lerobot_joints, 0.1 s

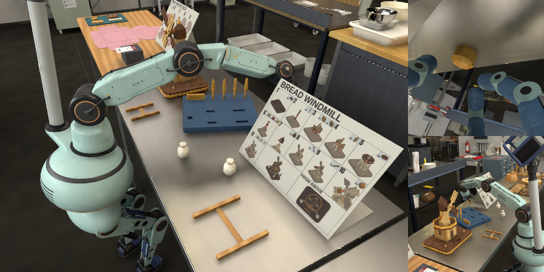R joints 37 54 46 -34 50 -21, 530 -569 51, 3 -65 -76, 100 5 -1, 34, tips 0 -54 147, 9 6 147, -10 5 147. Torso joints 230. Base. Camera -358 -878 690, 56 55 -61, 70 -71 0
{"j1.pos": 36.9, "j2.pos": 54.5, "j3.pos": 46.0, "j4.pos": -34.2, "j5.pos": 50.0, "j6.pos": -21.2, "grip.pos": 24, "thumb_x.pos": 0.0, "thumb_y.pos": -53.9, "thumb_z.pos": 146.6, "index_x.pos": 9.4, "index_y.pos": 5.6, "index_z.pos": 146.6, "middle_x.pos": -9.5, "middle_y.pos": 5.3, "middle_z.pos": 147.0, "t1.pos": 230.4, "forward.pos": 0.0, "left.pos": 0.0, "turn_left.pos": 0.0}

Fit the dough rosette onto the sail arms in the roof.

{"j1.pos": 37.7, "j2.pos": 55.3, "j3.pos": 45.7, "j4.pos": -33.0, "j5.pos": 48.2, "j6.pos": -23.1, "grip.pos": 24, "thumb_x.pos": 0.0, "thumb_y.pos": -54.3, "thumb_z.pos": 147.2, "index_x.pos": 8.8, "index_y.pos": 5.3, "index_z.pos": 146.3, "middle_x.pos": -8.4, "middle_y.pos": 4.5, "middle_z.pos": 146.7, "t1.pos": 230.4, "forward.pos": 0.1, "left.pos": 0.2, "turn_left.pos": 0.0}
